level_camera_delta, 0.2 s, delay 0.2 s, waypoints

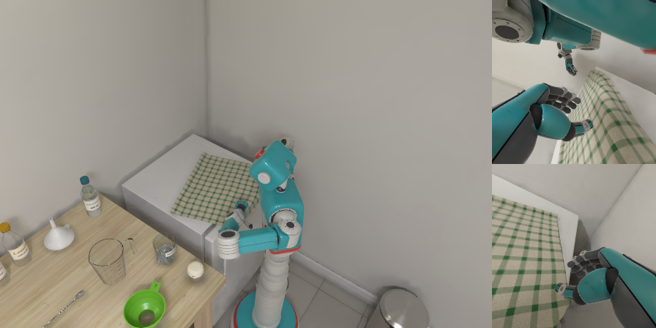R 153 1232 1461, -40 88 -25, -62 -5 79, 24, tips 10 14 82, 14 48 83, 3 48 83, -8 49 81, -18 49 72. L 55 1232 1097, 1 86 51, -37 48 -80, 25, tips 10 -13 82, 14 -48 83, 2 -48 83, -9 -48 80, -18 -49 72. Camera 1322, 4 66 75, 100 -5 0

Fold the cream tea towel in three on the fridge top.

R496500502502498499512t500495500i500504500m500505500r500504500l500505500 L495500501499495499511t500505500i500495500m500495500r500495500l500495500
